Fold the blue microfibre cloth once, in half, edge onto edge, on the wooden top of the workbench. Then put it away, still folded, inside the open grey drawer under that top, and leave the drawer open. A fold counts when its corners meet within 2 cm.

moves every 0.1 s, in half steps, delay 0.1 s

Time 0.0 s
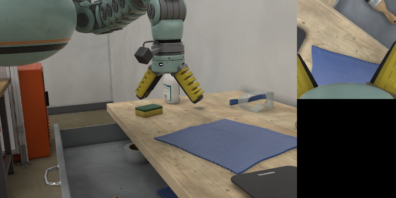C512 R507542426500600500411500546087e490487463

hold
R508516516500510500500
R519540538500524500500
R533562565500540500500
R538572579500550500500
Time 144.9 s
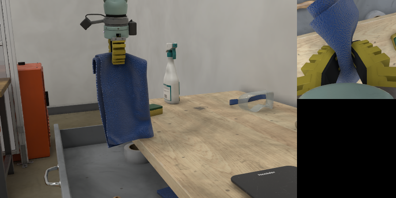C512 R470527491496599516472484595009e471470524

R438528481502494502500e483518474
R464518491
R488506496
R500498498500500500500
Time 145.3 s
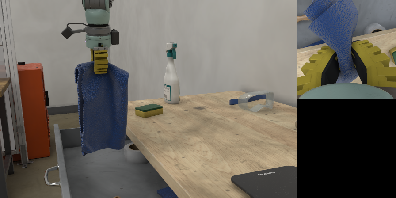C512 R461531489495598517470483594009e468473520

hold
hold
R500504500
R500514500e502514500
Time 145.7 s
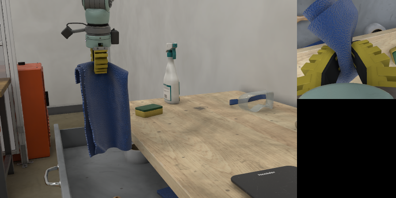C512 R461531489495598517470483594009e468473520

R500528500e502530500
R500542500e500544500
R500552500e498548500
R500554500e498548500
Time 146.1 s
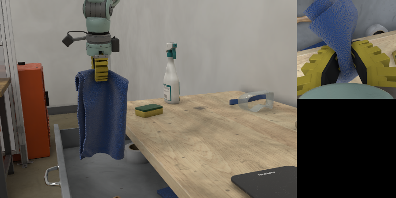C512 R461539489495598517470482594009e468481520

R500546500e500544500
R500540500e500542500
R500540500e500542500
R500542498e500544500
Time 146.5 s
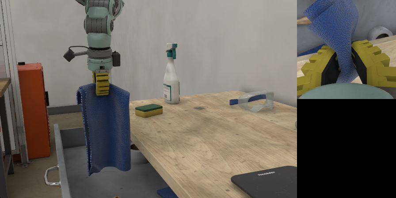C512 R461549489495598517470483594009e468490520

R500546500e500546500
R500546500e500546500
R500542500e500542500
R500530498e502536500
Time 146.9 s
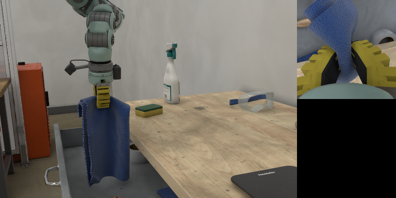C512 R461558489495598517470483594009e468499520

R500516500e502524500
hold
hold
hold
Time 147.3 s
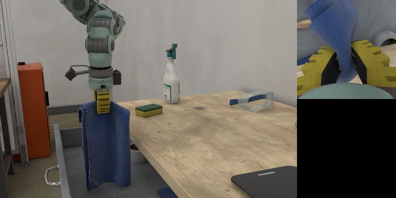C512 R461560489495599516470483594009e468502520

hold
hold
hold
R491516524498500500500
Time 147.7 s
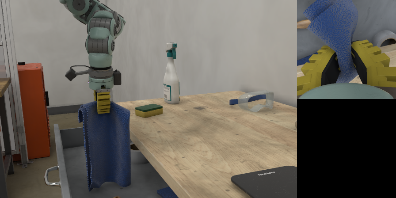C512 R461560489495598517470483594009e468502520

R485532548496500498500
R478546570496500498500e468514569
R478552574494500498500e462516575
R476556575e454520577
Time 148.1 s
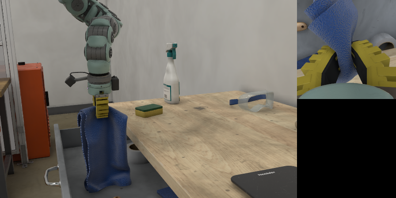C512 R457568500496599514470486594009e463504532

R476558575496498498500e458518571
R476560573e450526565
R478562574500500500500e441530561
R476562573e431534552
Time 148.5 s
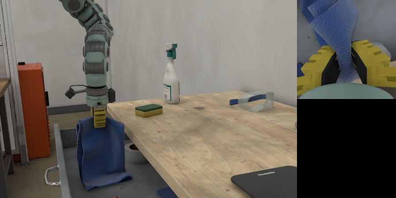C512 R453581515496599512469487594009e453510545

R476564573e427530544
R476562571500500500500e427526532
R476562569e431524522
R474562569502500500500e438522513
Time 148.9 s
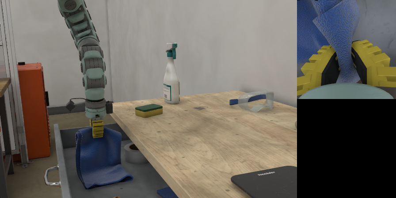C512 R448595530495599513470486594009e438516552

R474560571e448522505
R474560571502500500500
R476558573
R478552568504500500500
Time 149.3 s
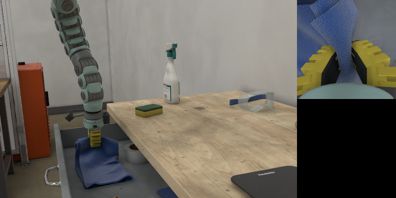C512 R443608545495599515470484594009e432520553

R483544560e498520492
R485536546e500520486
R485528540502500500540e504518484
R495516522502500500540e504510486
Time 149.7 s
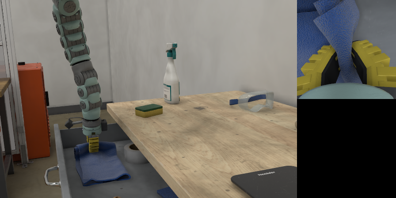C512 R440616555495599516470483594009e433525551

R498506510502500500540e502504494
R502500500500500498540
R502500500500500498540
R502500500500498500538
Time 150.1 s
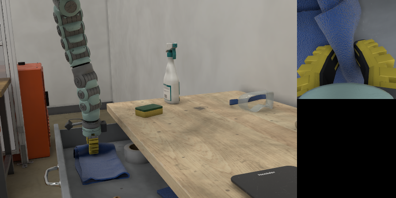C512 R439617557495598517470483594031e433525550

hold
R500500498500500500500
hold
hold
